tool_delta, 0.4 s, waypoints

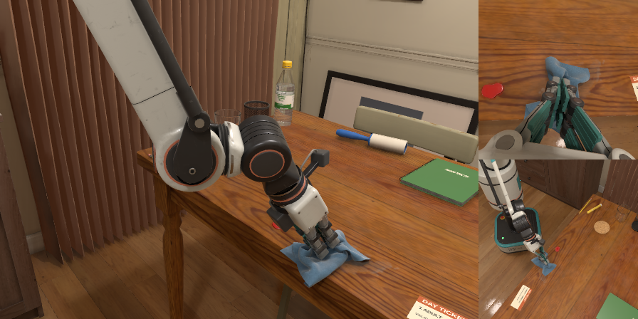R 162 417 571, 49 82 28, 49 0 -87, 2. Camera 1197, 1 41 91, 100 -3 0

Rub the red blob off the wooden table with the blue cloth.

R535497446501499499498
